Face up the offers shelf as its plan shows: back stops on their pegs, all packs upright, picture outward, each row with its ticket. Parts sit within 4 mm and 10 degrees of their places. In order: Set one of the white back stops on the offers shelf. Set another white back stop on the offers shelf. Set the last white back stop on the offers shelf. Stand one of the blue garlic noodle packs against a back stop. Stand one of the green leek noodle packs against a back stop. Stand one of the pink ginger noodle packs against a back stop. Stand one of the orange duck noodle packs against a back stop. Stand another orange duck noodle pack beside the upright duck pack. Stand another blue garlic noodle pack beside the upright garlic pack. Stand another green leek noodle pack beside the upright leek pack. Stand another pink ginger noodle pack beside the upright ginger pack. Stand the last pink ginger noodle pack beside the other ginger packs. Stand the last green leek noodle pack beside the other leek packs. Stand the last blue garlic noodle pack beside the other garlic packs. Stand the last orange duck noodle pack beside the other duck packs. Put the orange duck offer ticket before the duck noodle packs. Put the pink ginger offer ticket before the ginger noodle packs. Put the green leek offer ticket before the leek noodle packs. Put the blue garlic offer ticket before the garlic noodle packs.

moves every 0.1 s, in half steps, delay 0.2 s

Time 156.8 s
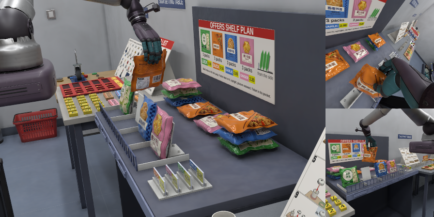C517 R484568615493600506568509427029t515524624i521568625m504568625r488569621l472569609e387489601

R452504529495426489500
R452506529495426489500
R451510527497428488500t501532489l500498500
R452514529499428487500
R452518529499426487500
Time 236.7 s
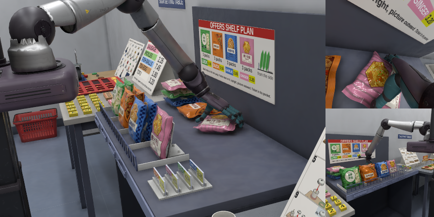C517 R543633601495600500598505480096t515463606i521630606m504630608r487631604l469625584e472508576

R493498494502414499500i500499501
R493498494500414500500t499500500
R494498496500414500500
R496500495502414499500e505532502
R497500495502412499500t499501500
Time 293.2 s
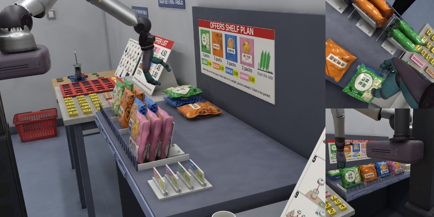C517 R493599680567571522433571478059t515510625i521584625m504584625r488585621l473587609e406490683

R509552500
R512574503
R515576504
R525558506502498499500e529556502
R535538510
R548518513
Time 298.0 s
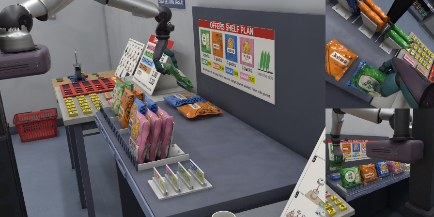C517 R501589682547587516417549473029t517524624i521567625m504567625r487567622l472574609e417495678

R455430483498500510500
R465448487t500533488r500495499l500498500
R477464489
R488478492499500503500
Rl500498500
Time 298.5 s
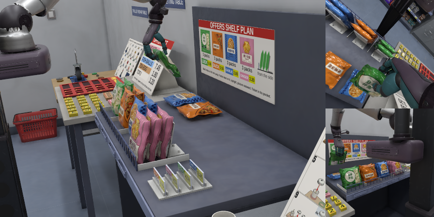C517 R491574679539591514414542472029t517524624i521567625m504567625r487567622l472571609e411485677

R497496497
hold
Rt500533488r501495498l500498500
hold
hold
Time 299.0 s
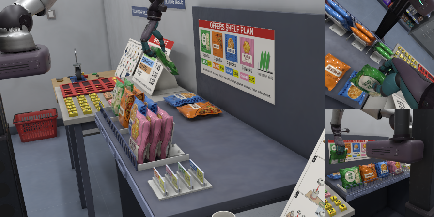C517 R490572679538591513413541471029t517524624i520567625m504567625r487567622l472569609e411484676

B499500500
Rt499533488m500491497r500496499l500498500 B490500500
B475500499
B463500499
B460500499
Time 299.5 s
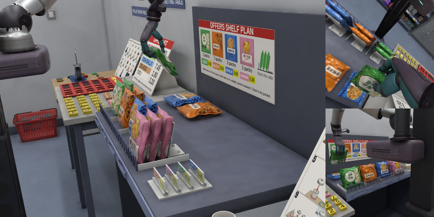C517 R487573678538592513413540472028t516524624i520567625m504567625r487567621l472567609e406484675

B468500499
B484500499
hold
R509504500500500500500
hold
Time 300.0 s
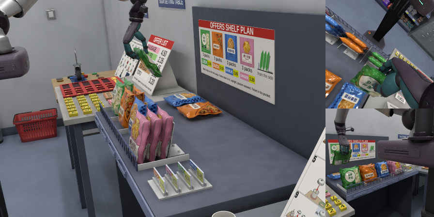C517 R473572672539591513413541472028t516524624i520567625m503567625r487567621l472567609e395485671

hold
hold
R497496497
hold
hold
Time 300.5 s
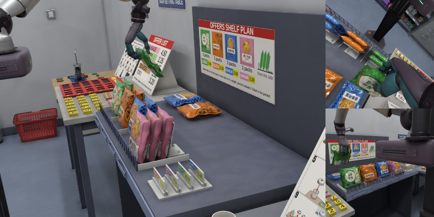C517 R474572673539591513413541472028t516524624i520567625m503567625r487567621l472567609e395484671

hold
hold
R490492493499482503500t498533488l501498500
R482486491498464505500
R475482489497444508500
R470480487495434509500
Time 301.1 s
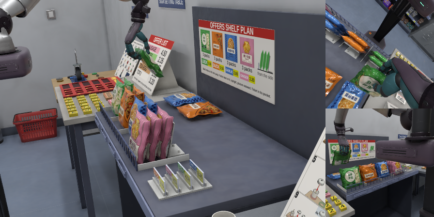C517 R473572672536592516415540464028t515523624i520567625m503567625r487567621l472567609e394483671

R470478487493428510500
R468478488493426510500
R468480488491426509500
R468482488491426509500
R468482488490426507500
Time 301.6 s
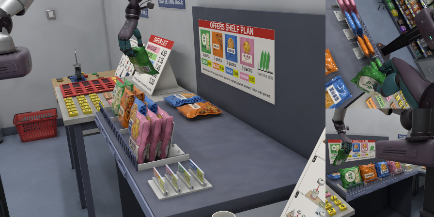C517 R466568671519595526442532425028t515523624i520567625m503567625r487567621l472566609e389478671

R468482488489426505500e454476506
R469482490488426503500
R467484491487426501500
R468486493487426501500
R466486494487426501500
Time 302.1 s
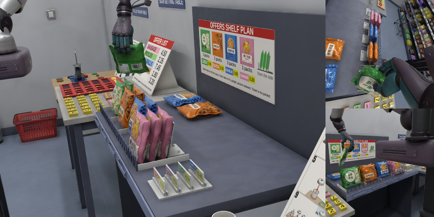C517 R459565669501597524489524404028t515523624i520567625m503567625r487567621l472566609e379472671

R466488494488424499500
R465488492488426497500m501492497r501495499l499498500
R465490492489426494500
R465492492489426494500
R464494493490426493500l500497499
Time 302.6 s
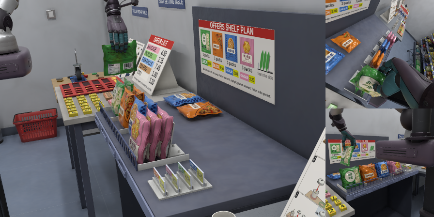C517 R452563668492599513542515410028t515523624i520567625m504567625r487567622l472566610e367464668

R463496491490426493500
R463498491491426491500
R461502492491424491500
R462506493493424490500
R461508492495426489500
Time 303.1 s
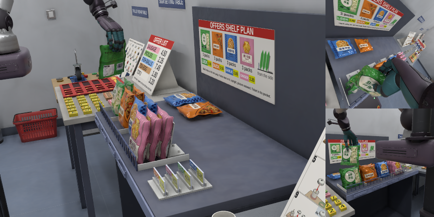C517 R445562666493600501583506445028t515523624i520567625m504567625r488567622l471566609e355455660

R461512492497426488500
R460520490499426487500
R460532490499426487500
R462546489500428487500
R465568492501434488500
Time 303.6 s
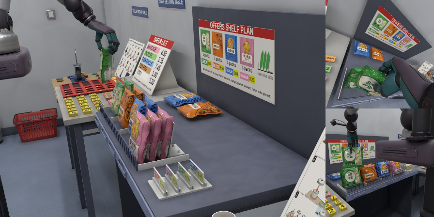C517 R437566664503600497600497497028t515523624i520567625m504567625r488567622l471566609e349450654

R470588492503446492500
R480596494502464495500l501498500
R489590494
R496570495
R499548494
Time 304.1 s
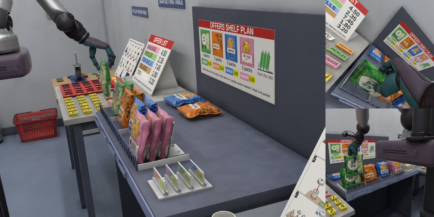C517 R432583664510600499594491533028t515523624i520567625m504567625r488567622l472566609e353465671

R500526496
hold
hold
hold
hold
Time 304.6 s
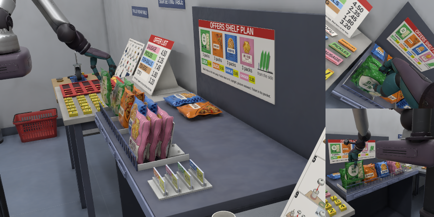C517 R432590663510600500594491533028t515523624i520567625m504567625r488567622l472566609e355472677

R497516499499498503500
R496534502498498505500
R498552501e519550531
R498558501500500504500e515562537
R499554498e510564537
R497546499e509554529
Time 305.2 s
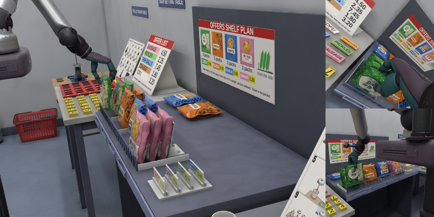C517 R432597664507600499594494534028t515523624i520567625m504567625r488567622l472566609e358479681

R498532496
R498520496
R498510496
hold
hold
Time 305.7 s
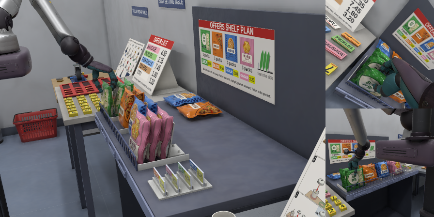C517 R432604664506600499594494533028t515523624i520567625m504567625r488567622l472566609e360486685

hold
R497502497t499518496i500491498m500496499r500497499l500499500
R494502496t501500500i500499500m500499500r500499500l500500501
R493502494t500498500i500502500m500502500r500502500l500502500
R493500494t500496500i500504500m500504500r500505500l500503500
R497490497t499494500i500508500m500509500r500509500l500512499
R501478497i500508500m500508500r500508500
